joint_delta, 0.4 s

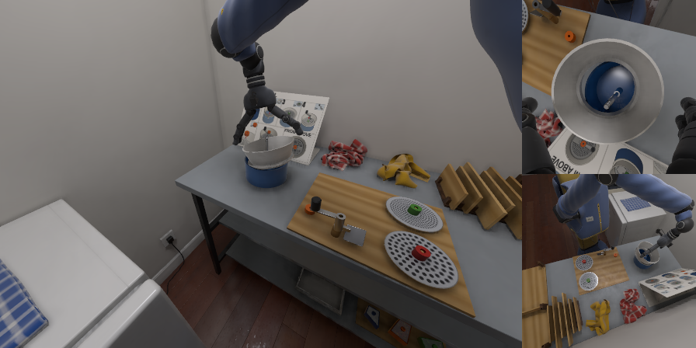R joints 141 -14 -132 78 -71 65 73, 719 156 162, -14 -24 -96, -2 97 -24, 152, tips 0 -119 157, 15 119 160, -15 119 160. Torso joints 455. Base. Head 15 35. Camera 141 23 428, 79 21 -58, 26 -97 0

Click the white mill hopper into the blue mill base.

R483513516521503468524500t500500500i500500500m500500500 B500500500
